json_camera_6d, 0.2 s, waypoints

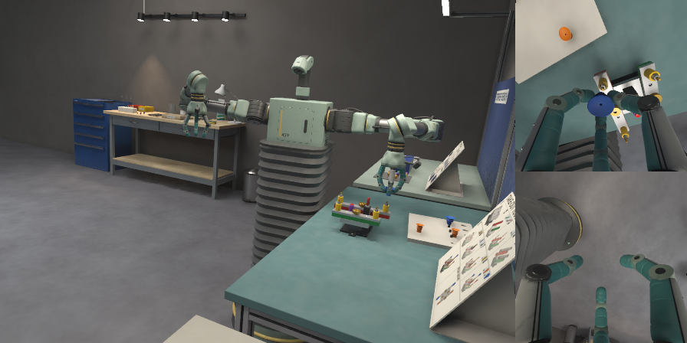R -286 -177 1751, -7 97 23, -94 -15 32, 63, tips 0 -39 147, 34 20 147, -34 20 147. L 495 69 1415, -7 97 23, -33 20 -92, 23, tips 0 19 146, 17 -10 146, -17 -10 145. Base. Camera 513, 7 -97 -23
{"right": {"position": [-0.286, -0.177, 1.751], "rotation": [-0.347, 0.188, -0.919, -0.935, -0.146, 0.323], "gripper": 0.063, "thumb": [0.000, -0.039, 0.147], "index": [0.034, 0.020, 0.147], "middle": [-0.034, 0.020, 0.147]}, "left": {"position": [0.495, 0.069, 1.415], "rotation": [0.941, 0.137, -0.309, -0.332, 0.196, -0.923], "gripper": 0.023, "thumb": [0.000, 0.019, 0.146], "index": [0.017, -0.010, 0.146], "middle": [-0.017, -0.010, 0.145]}, "base": [0.000, 0.000, 0.000]}

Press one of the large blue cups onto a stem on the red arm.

{"right": {"position": [-0.285, -0.177, 1.751], "rotation": [-0.347, 0.188, -0.919, -0.935, -0.145, 0.323], "gripper": 0.062, "thumb": [0.000, -0.040, 0.147], "index": [0.034, 0.020, 0.147], "middle": [-0.034, 0.019, 0.147]}, "left": {"position": [0.492, 0.079, 1.416], "rotation": [0.941, 0.141, -0.308, -0.331, 0.192, -0.924], "gripper": 0.008, "thumb": [0.000, 0.003, 0.137], "index": [-0.006, 0.003, 0.132], "middle": [0.004, 0.003, 0.133]}, "base": [0.000, 0.000, 0.000]}
